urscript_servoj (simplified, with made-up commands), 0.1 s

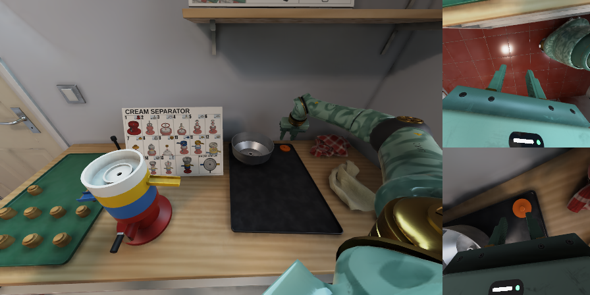R joints 85 76 -84 66 -123 79 11, 500 -658 92, 25 -21 -94, -65 -76 0, 40. L joints 124 80 -120 114 -119 101 -48, 402 411 128, 0 0 -100, -77 -64 0, 42. Torso joints 324. Base. Head -32 38. Camera 145 -46 513, 67 -42 -61, -53 -85 0
right: servoj([1.4908, 1.3220, -1.4717, 1.1559, -2.1491, 1.3795, 0.1902])
right: rq_move(163)
left: servoj([2.1556, 1.3921, -2.0956, 1.9954, -2.0794, 1.7650, -0.8430])
left: rq_move(158)
set_torso([0.324])
set_base([0.000, 0.000, 0.0000])
set_head([-0.5545, 0.6594])

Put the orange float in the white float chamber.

right: servoj([1.4373, 1.2794, -1.4636, 1.0234, -2.0845, 1.2924, 0.1332])
